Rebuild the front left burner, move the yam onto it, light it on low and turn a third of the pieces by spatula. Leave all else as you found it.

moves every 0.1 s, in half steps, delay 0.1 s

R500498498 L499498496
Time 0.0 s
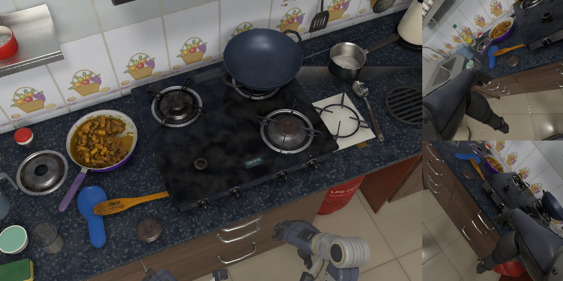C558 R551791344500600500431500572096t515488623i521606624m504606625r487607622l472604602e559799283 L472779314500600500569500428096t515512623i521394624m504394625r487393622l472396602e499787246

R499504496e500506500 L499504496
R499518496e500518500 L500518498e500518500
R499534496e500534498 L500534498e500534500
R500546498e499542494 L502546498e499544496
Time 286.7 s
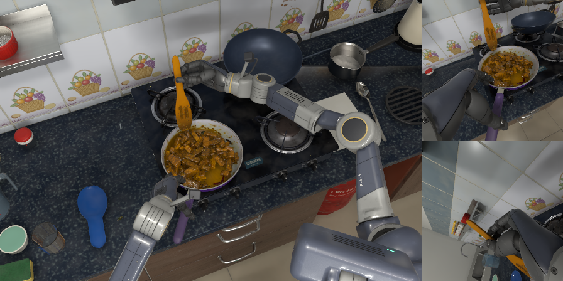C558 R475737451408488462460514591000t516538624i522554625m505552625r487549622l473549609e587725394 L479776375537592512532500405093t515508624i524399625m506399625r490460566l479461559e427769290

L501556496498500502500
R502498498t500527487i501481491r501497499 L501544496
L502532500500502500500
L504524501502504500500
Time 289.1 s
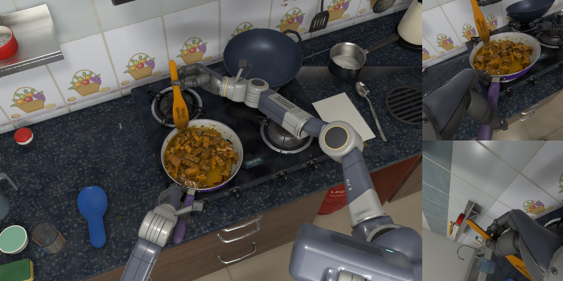C558 R471748456408489462461508592000t518537624i528553625m505550625r488548621l472548609e580736394 L479791376536593510528500404093t515508624i524400624m506399625r490460566l479461559e432779285

R512524486
R512522482
R513520478498500500500t499527487i497483492
R516518472494500499500
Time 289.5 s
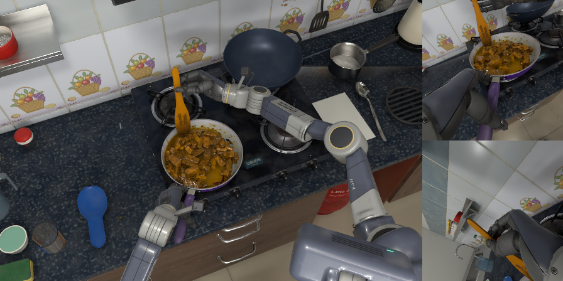C558 R473752453408489463462508592000t516539624i522554625m505552626r488549622l472548609e583738395 L479791376536593510528499404093t515508624i524399625m506399625r490460566l479461559e432779285

R520512467487500496500
R520506467483498492500t499528487i495486494r501495498l501500499
R518510469481498490500 Li501497500
R516516470481500490500i496489495r501493497l502498499
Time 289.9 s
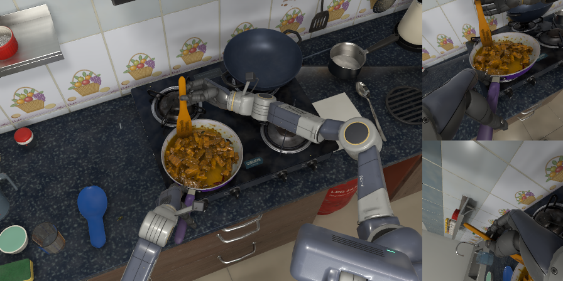C558 R477754447408488464462518591000t516536624i523551624m505552625r487551623l472551610e591734396 L480791376536593510528500404093t515508624i524399625m506399625r490460566l479461559e432779285

R515518474485500492500
R513518478487498494500
R511514476491498493500i498491496r502491495l502496498
R513510472495498495500
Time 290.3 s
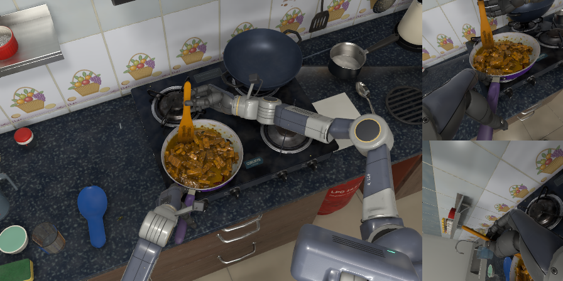C558 R480754444407488465463528589000t515536624i523550624m505552626r487553623l473551610e596730395 L480791376536593510528500404093t515508624i523399626m506399625r490460566l479461559e432779285

R514502466
R514498466i498493497m499492495l501497499 Li502497498
R512490466
R512484470t502532485i499496498m499493496r501490495l502495498 Li502496498
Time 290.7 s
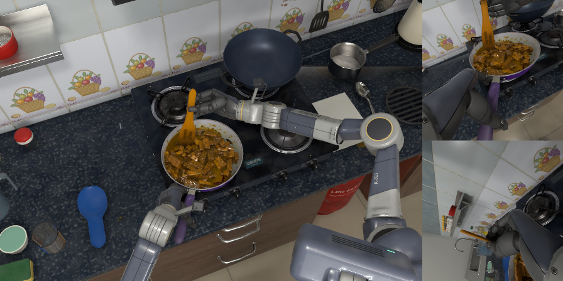C558 R483754438407489465463528589001t513535625i521548623m504552625r488554623l473553610e602728394 L480791376536593510528500404093t515508624i524400626m506399625r490460566l479461559e432779285

R505486489t504532485i499495498m500494497 Li501495497
R490500517 Li501494496
R482514531
R484522532t504531486i500491496l501498499 Li502494496
